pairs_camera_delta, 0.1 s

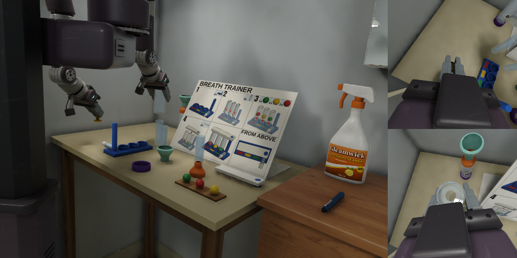R -133 -131 1225, 18 56 81, 94 14 -31, 51. L -368 -63 1151, 25 52 82, 91 15 -38, 11. Base. Camera 344, 7 -97 -23

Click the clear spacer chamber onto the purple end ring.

R: position x=+1 y=-14 z=-13 rotation rx=-0.3 ry=+0.2 rz=+0.0 grip=-10 | L: position x=-3 y=-2 z=-1 rotation rx=+0.0 ry=-1.0 rz=-0.2 grip=-11 | base forward=+0 left=+0 turn_left=+0.0
